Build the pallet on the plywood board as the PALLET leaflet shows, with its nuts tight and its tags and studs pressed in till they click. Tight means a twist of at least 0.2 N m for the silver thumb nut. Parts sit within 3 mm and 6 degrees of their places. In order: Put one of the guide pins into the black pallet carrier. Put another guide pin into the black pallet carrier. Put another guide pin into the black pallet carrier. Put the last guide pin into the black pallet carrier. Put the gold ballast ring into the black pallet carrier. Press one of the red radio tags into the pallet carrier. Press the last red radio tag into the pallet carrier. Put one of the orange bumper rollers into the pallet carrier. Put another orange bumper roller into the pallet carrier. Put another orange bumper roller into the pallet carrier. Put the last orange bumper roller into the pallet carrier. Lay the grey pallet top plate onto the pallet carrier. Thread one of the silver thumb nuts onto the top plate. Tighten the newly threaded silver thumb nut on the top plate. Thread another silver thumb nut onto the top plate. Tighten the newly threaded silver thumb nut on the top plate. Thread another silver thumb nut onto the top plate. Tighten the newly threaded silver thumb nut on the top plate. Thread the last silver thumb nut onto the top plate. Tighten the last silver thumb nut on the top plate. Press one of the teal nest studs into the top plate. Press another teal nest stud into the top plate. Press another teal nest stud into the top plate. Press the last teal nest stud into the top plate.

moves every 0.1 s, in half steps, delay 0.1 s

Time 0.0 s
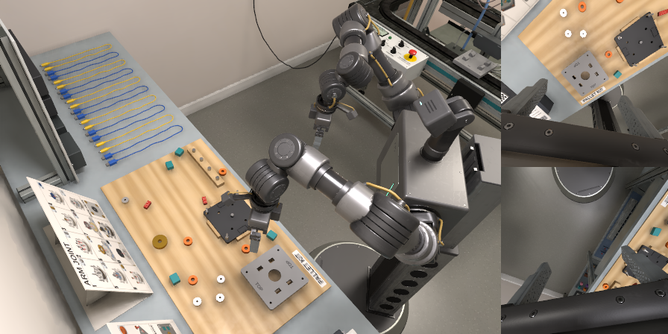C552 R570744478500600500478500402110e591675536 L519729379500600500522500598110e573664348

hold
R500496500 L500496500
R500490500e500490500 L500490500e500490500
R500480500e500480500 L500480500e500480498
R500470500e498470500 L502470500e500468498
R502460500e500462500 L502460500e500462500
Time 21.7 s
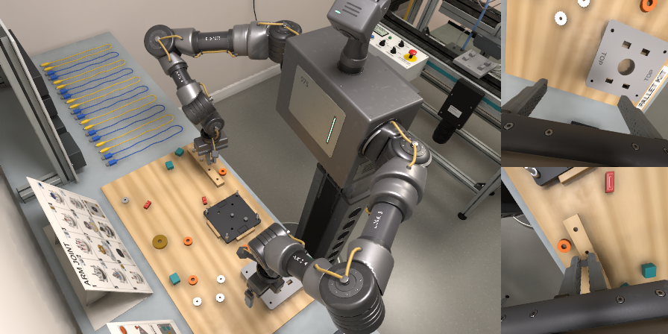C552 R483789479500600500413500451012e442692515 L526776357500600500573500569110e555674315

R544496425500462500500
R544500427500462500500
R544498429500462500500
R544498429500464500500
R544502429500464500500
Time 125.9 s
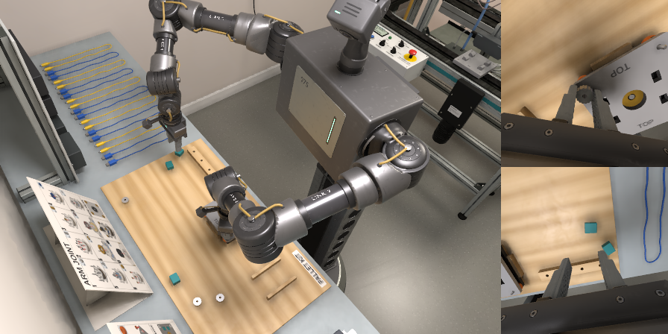C552 R448776488499600500439500579042e445675540 L499796412500600500513500599024e516702360

L500512500
L500510500
hold
hold
L500504500500546500500
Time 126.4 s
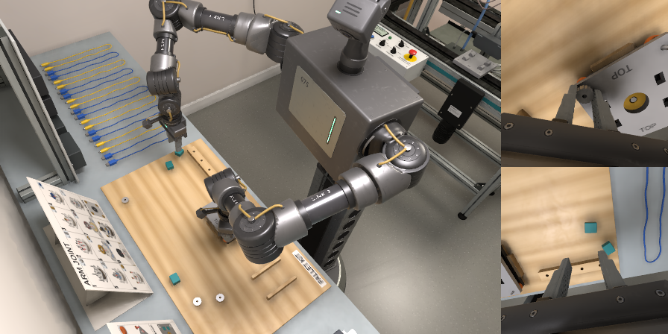C552 R448776488499600500439500579042e445675540 L499798412500600500513500599024e516703361

L500504500500592500500
L500504500500616500500e487470510
L500504500500620500500
L500504500500622500500
L500504500500620500500e488468514
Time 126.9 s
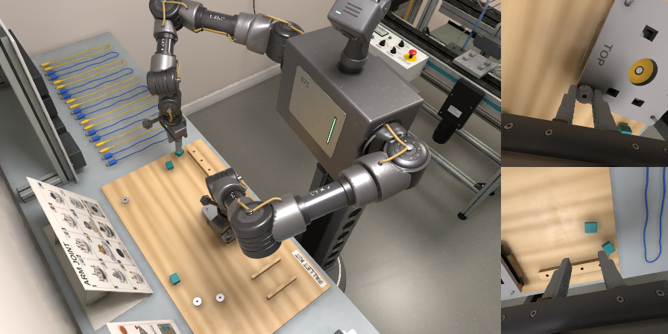C552 R448776488499600500439499579042e445675540 L499798412500600500581500558024e514696363

L500504500500620500500
L500504500498622500500
L502504500500622500500e495492509
L502504500500620500500e499500504
L502504500500620500500e502504498
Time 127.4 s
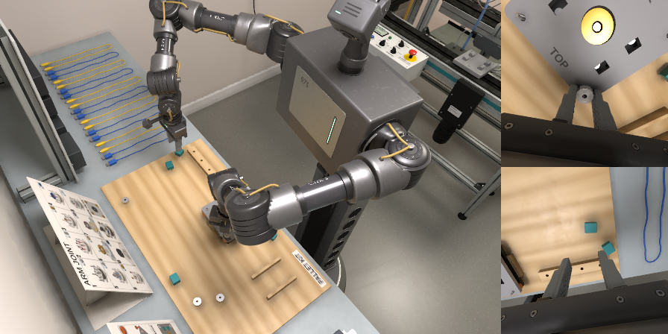C552 R448776488499600500439500579042e445675540 L498798412500600500595500469024e512691366

L502504500500620500500e500506502
L502504500500620500500e500502500
L502504500500620500500e500506502
L502504500500620500500e500500500
L502504500500620500500e500506502
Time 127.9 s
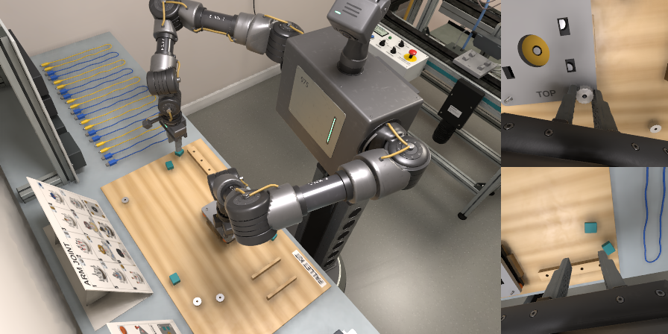C552 R448776488499600500439500579042e445675540 L498798412500600500510500401024e512691366

L502504500498620500500e499502504
L502504500500622500500e502506498
L502504498500622500500e499500504
L502504498500620500500e502504498
L502502498498620500500e499500504
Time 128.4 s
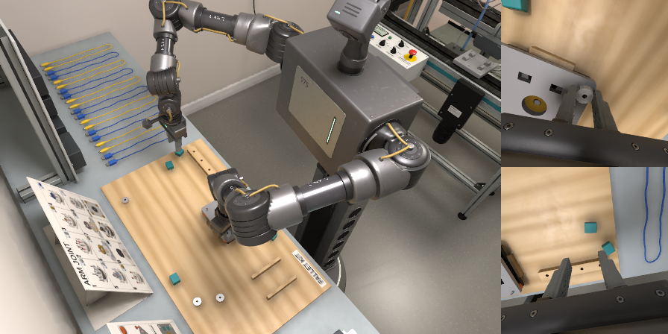C552 R448776488499600500439500579042e445675540 L498798412500600500419500441024e512691366

L502502498498620500500e502506498
L502502498498620500500e500502500
L502502498500620500500e502504498
L502502498500622500500
L502504498500614500500
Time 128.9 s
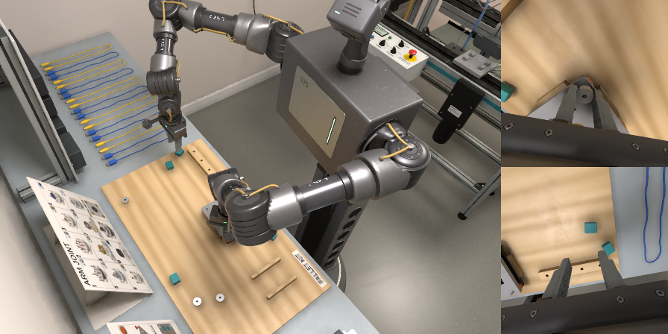C552 R448776488499600500439500579042e445675540 L499798412500600500408500540024e511690366

L500502498498574500500
L500502498498530500500
hold
hold
L500500500500500500500
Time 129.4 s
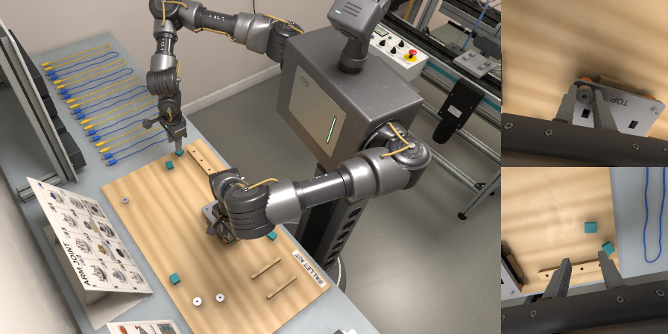C552 R448776488499600500439500579042e445675540 L499798412500600500435500576024e511688368

hold
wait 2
L500502498500492500515
L500502498500480500511
L500502498500446500500
L500502498500412500500
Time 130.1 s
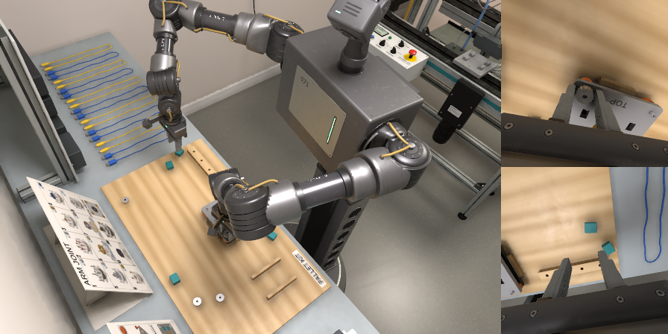C552 R448776488499600500439500579042e445675540 L499798412500600500423500563035e511690367

L500502500500394500500
L502500500500390500500
L502500502500390500500
L500500500500390500500
L500500500500390500500
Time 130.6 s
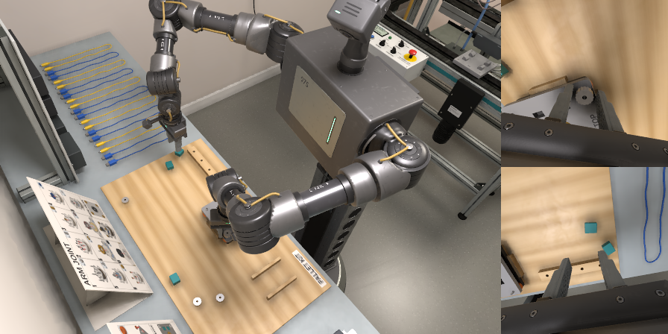C552 R448776488499600500439500579042e445675540 L499798412500600500404500473035e514697363

L500500500500390502500
L500500500500390502500
L502500500500392500500
L500500500500392500500e506514497
L500502500500390500500e500500500
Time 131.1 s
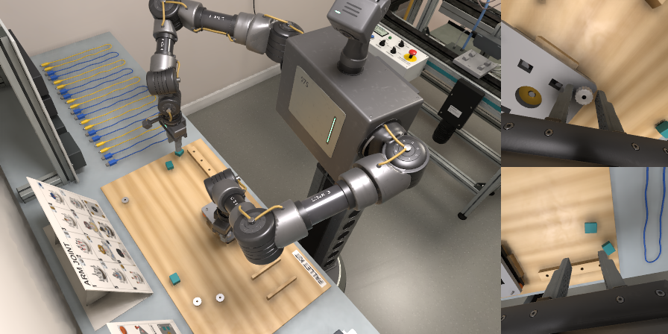C552 R448776488499600500439500579042e445675540 L499798412500600500467500406035e517704361

L500500500500388500500
L500500500500390500500e498496500
L502500500500390500500
L500498500500392500500e498496502
L502500500500390500500e500498500
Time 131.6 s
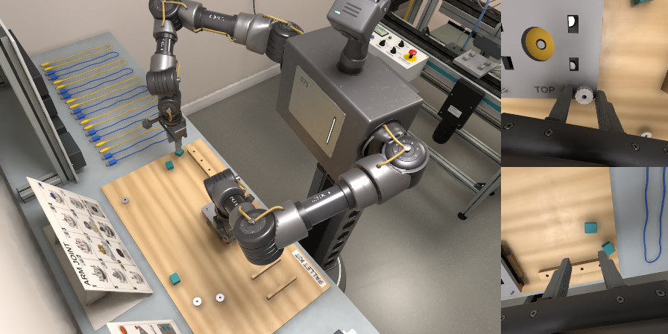C552 R448776488499600500439500579042e445675540 L499799412500600500552500414035e517704361

L500500500500390500500e498498502
L502500500500388500500e498496500
L500500500500390500500
L500500500500390500500e498498502
L500500500500390500500
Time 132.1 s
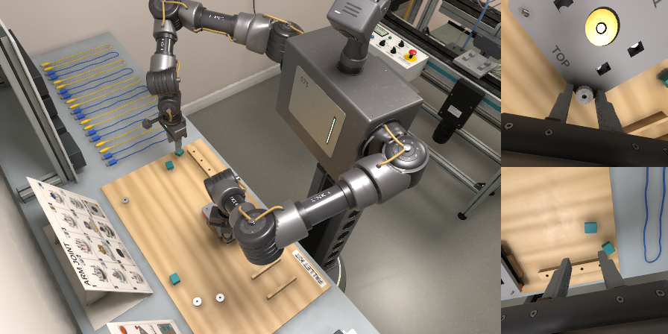C552 R448776488499600500439500579042e445675540 L499799412500600500600500494035e517704360

L500498500500390500500e498496502
L502500500500390500500e500498500
L500500500500390500500e500500500
L500500500500390500500e500498498
L500500500500390500500
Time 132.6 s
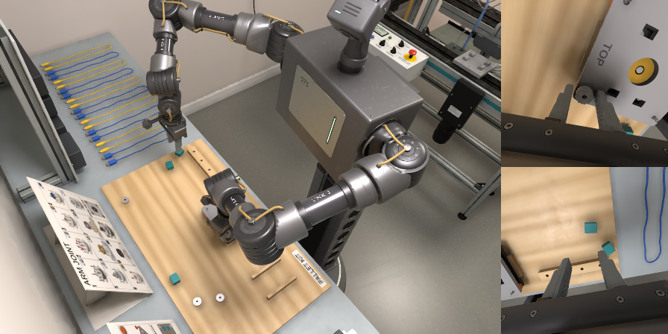C552 R448776488499600500439500579042e445675540 L499799412500600500552500585035e517704361

L500498500500398500465e506512497
L502500500500426500500
hold
L500502500500530500500
L500502500500584500500
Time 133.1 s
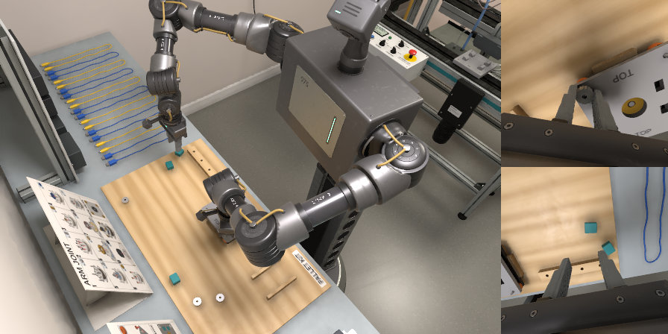C552 R448776488499600500439500579042e445675540 L498798412500600500512500599025e517705360

L500502500500610500500e489472506
L500502500500618500500
L500502500500618500500
L502502500500618500500
L502502500500616500500e486468514
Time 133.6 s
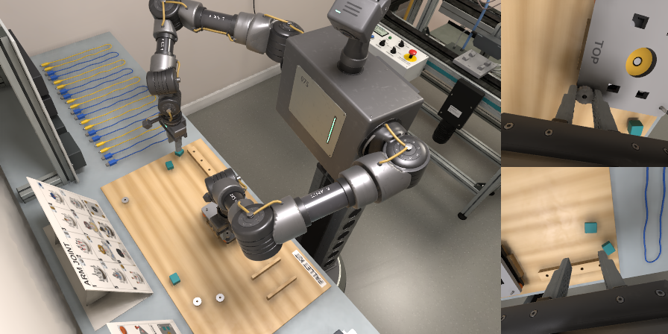C552 R448776488499600500439500579042e445675540 L498798412500600500590500544025e515699362

L502502500500616500500
L502502500500616500500
L502502500498616500500
L502502500498616500500
L502502500500616500500e495490509
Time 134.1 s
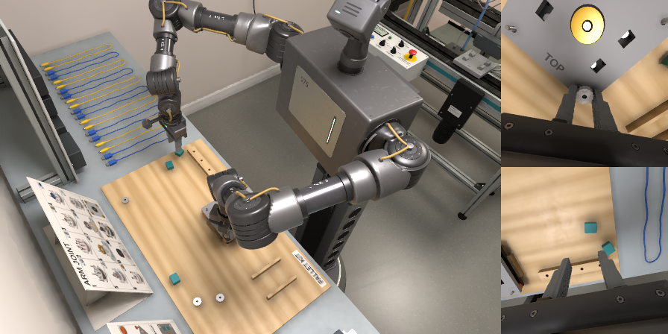C552 R448776488499600500439500579042e445675540 L498798412500600500584500446025e512691366

L502502500500616500500e502506498
L502502500500616500500
L502502500500616500500e500506502
L502502500498616500500
L502502500500616500500e502506498
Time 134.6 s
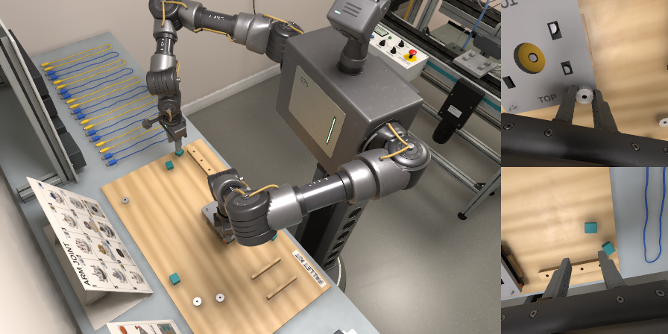C552 R448776488499600500439500579042e445675540 L498798412499600500498500400025e512691366

L502502500500616498500
L502502500500616498500e502506498
L502502500498616500500e502504498
L502502500500616500500e503508495
L502502500500616500500e500500500
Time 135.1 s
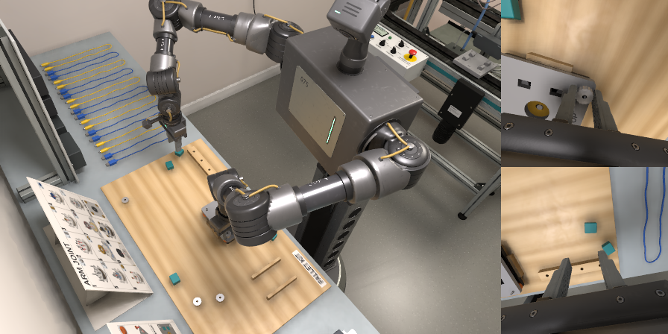C552 R448776488499600500439500579042e445675540 L498798412500600500414500449025e512691366

L502502500500616500500e500502500
L502502500498616500500e499502504
L502502500498616500500e500506502
L502502500500616500500
L502502500500616500500
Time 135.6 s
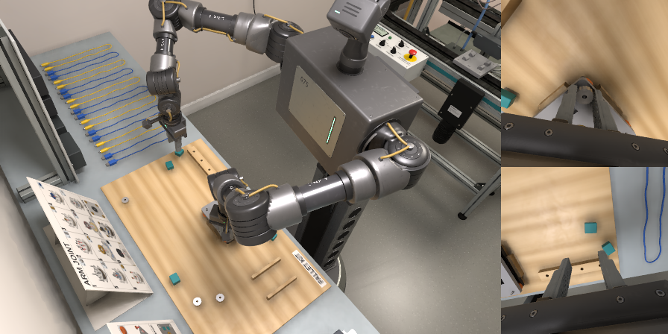C552 R448776488499600500439500579042e445675540 L498798412500600500407500538024e512691366

L502502500500610500500
L502502500500572500500
hold
hold
hold
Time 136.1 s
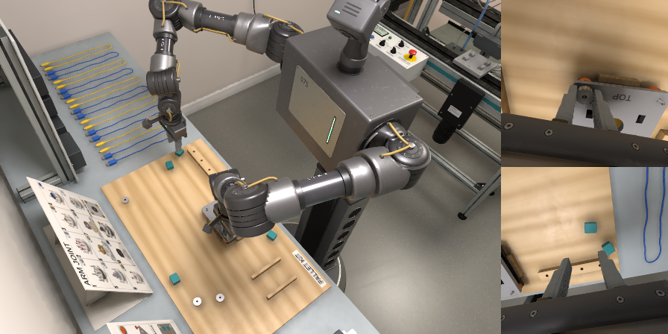C552 R448776488499600500439500579042e445675540 L498799412499600500447499585024e510687368

L500500500500500500500
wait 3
L502500500500492500515
L502500500500480500511
L502502500500444500500
L500500500500408500500
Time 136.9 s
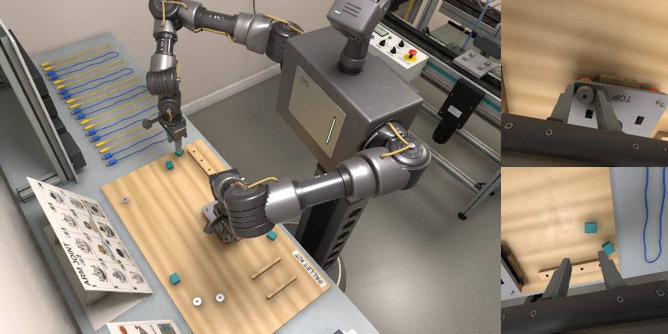C552 R448776488499600500439500579042e445675540 L499799412500600500439500579035e511689367

L500500500500388500500
L500500498500384500500
L500500500500384500500
L500500500500386500500
L500500500500386500500
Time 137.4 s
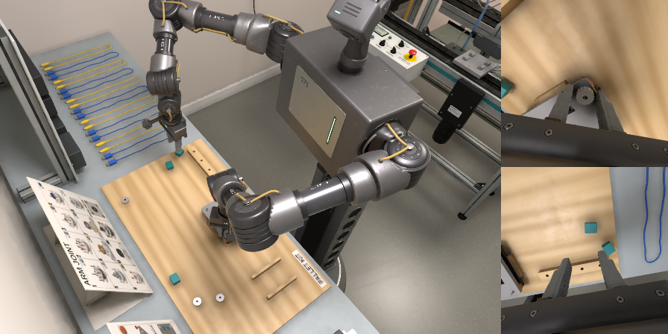C552 R448776488499600500439500579042e445675540 L499799412500600500400500493035e514697363

L500500500500386500500
L500500500500384500500
L500500500500382502500
L502500500500384502500e509522495
L502500500500384500500e502502498
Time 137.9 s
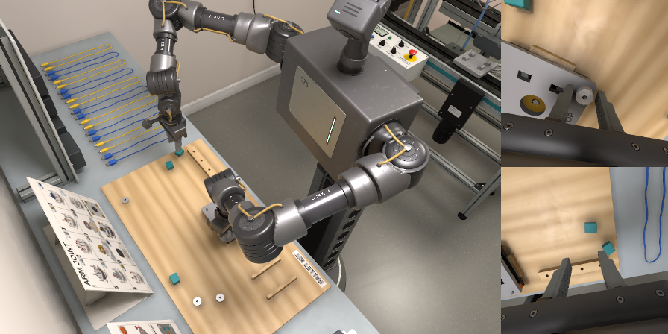C552 R448776488499600500439500579042e445675540 L498799412500600500454500411035e517704360

L500500500500386500500
L498500500500384500500e498500502
L500500500500384500500e498498502
L500498500500384500500e496492503
L502500500500384500500e500498500
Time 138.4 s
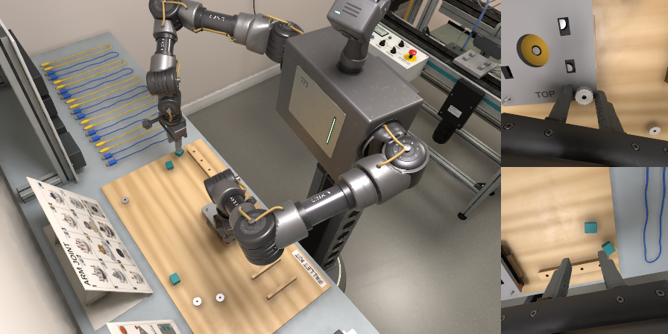C552 R448776488499600500439500579042e445675540 L498799412500600500551500414035e517704361

L502500500500384500500e502506500
L500500500500384500500e500500500
L500500500500384500500e500500500
L500500500500384500500e498494500
L502500500500384500500
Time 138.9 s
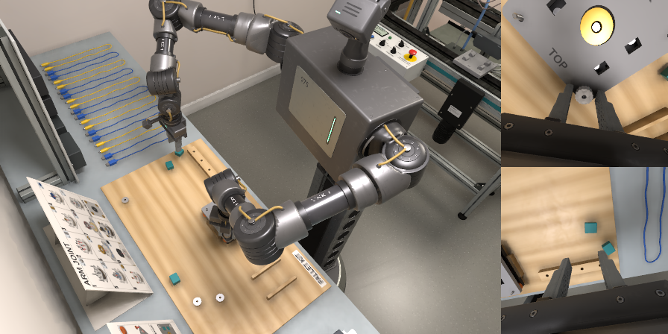C552 R448776488499600500439500579042e445675540 L499799412500600500600500499035e517704361

L500500500500384500500e498498502
L500500500500384500500e500500500
L500498500500386500500e498496500
L502500500502390500465e502502498
L500500498500422500500
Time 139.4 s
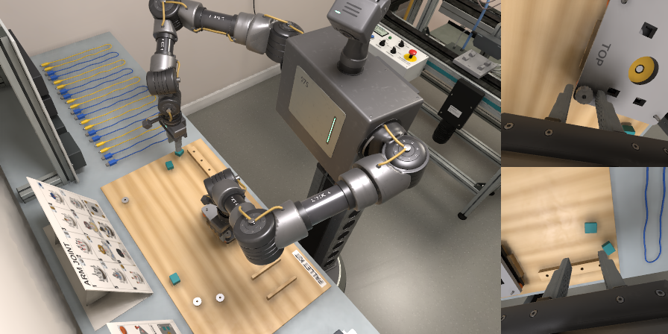C552 R448776488499600500439500579042e445675540 L499799412500600500562500578035e517704361

hold
L500500500500532500500
L500500500500584500500e491478505
L500500500500612500500
L500500500500620500500
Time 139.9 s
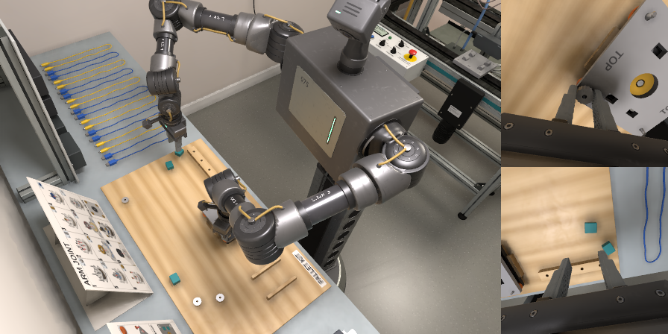C552 R448776488499600500439499579042e445675540 L499799412500600500564500577025e516701361

L500500500500620500500e486464512
L500500502500620500500
L500500502500620500500
L502500502500618500500
L502500502500618500500
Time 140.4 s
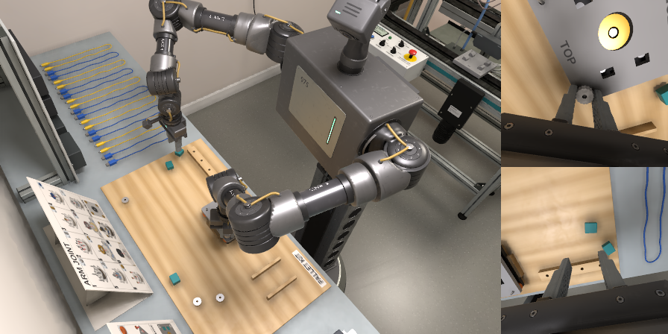C552 R448776488499600500439499579042e445675540 L498799412500600500598500483025e513693365

L502500500500620500500e494486511
L502500500500620500500e500500500
L502500500500620500500e500500500
L502500500498618500500e500500500
L502500500498618500500e499500504
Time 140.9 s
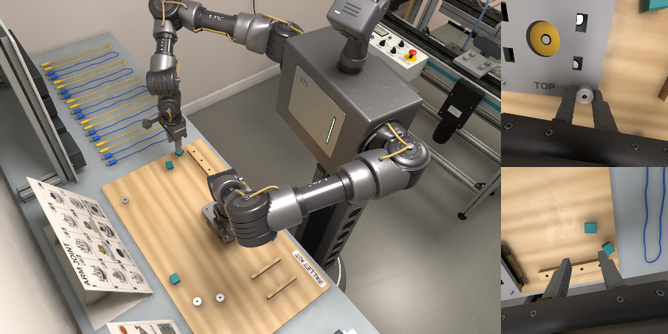C552 R448776488499600500439500579042e445675540 L498799412500600500534500406025e512692366

L502500500500620500500e500500500
L502500500500620500500e499500504
L502500500500618500500e502504498
L502500498498618500500
L502500498498618500500e500502500
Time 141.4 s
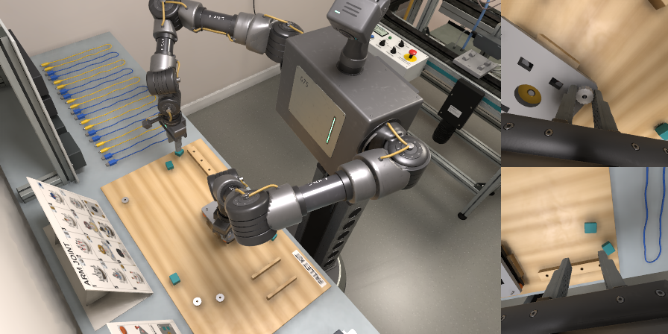C552 R448776488499600500439500579042e445675540 L498799412500600500444500417025e512692366

L502500498498620500500e502506498
L502500498498620500500e502506498
L502500498500620500500e498494502
L502500498500618500500e500500500
L500500498498618500500
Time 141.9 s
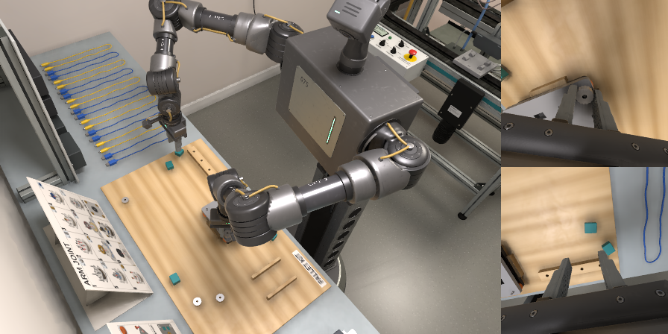C552 R448776488499600500439500579042e445675540 L499799413500600500400500507025e512691366

L500500498498618500500
L500500498500612500500
L500500498500572500500
L500500498500530500500
hold
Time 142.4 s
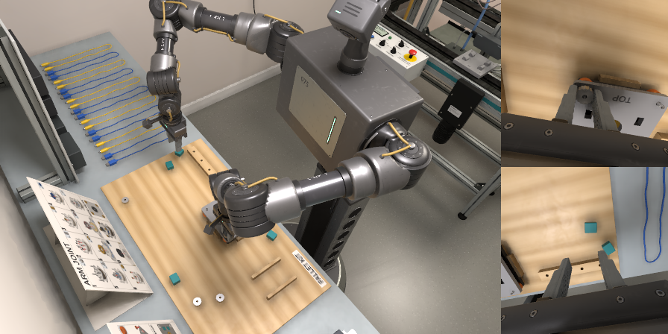C552 R448776489499600500439500579042e445675540 L499799412500600500447500585025e510687369

hold
hold
L500500498500492500514
L500500498500480500511
L500500498500444500500
